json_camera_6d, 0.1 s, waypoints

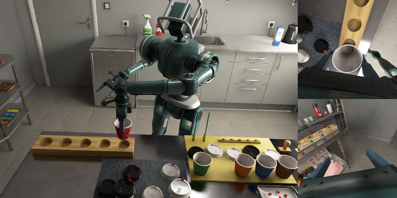R -320 -38 1613, -66 65 -37, -71 -38 59, 110. L -129 125 1161, -2 85 52, 1 -52 85, 83. Base. Camera 898, 3 -85 -52
{"right": {"position": [-0.320, -0.038, 1.613], "rotation": [-0.239, -0.657, -0.715, -0.710, -0.384, 0.590], "gripper": 0.110}, "left": {"position": [-0.129, 0.125, 1.161], "rotation": [-1.000, -0.029, 0.000, 0.015, -0.521, 0.853], "gripper": 0.083}, "base": [0.000, 0.000, 0.000]}

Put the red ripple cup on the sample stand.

{"right": {"position": [-0.321, -0.038, 1.613], "rotation": [-0.232, -0.659, -0.715, -0.712, -0.385, 0.587], "gripper": 0.110}, "left": {"position": [-0.134, 0.180, 1.205], "rotation": [-1.000, -0.028, 0.001, 0.015, -0.521, 0.853], "gripper": 0.081}, "base": [0.000, 0.000, 0.000]}
